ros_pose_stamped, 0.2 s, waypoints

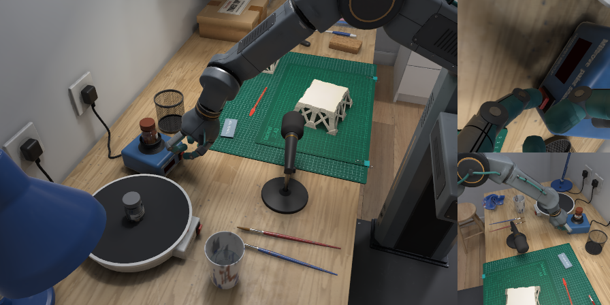R 160 -692 41, 6 -38 -92, -17 -91 36, 9, tips 0 0 147, 16 10 109, -16 10 108. Camera 788 -369 698, -69 -23 -68, -31 95 -1
pose: {position: {x: 0.1595, y: -0.6917, z: 0.0410}, orientation: {x: 0.977, y: -0.080, z: 0.049, w: 0.190}}
gripper: {position: 0.0094}
thumb: {thumb_x: 0.0000, thumb_y: 0.0004, thumb_z: 0.1469}
index: {index_x: 0.0160, index_y: 0.0096, index_z: 0.1085}
middle: {middle_x: -0.0163, middle_y: 0.0097, middle_z: 0.1080}

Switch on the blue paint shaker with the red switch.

pose: {position: {x: 0.1583, y: -0.6975, z: 0.0409}, orientation: {x: 0.977, y: -0.079, z: 0.047, w: 0.192}}
thumb: {thumb_x: 0.0000, thumb_y: -0.0004, thumb_z: 0.1476}
index: {index_x: 0.0161, index_y: 0.0098, index_z: 0.1085}
middle: {middle_x: -0.0164, middle_y: 0.0098, middle_z: 0.1079}
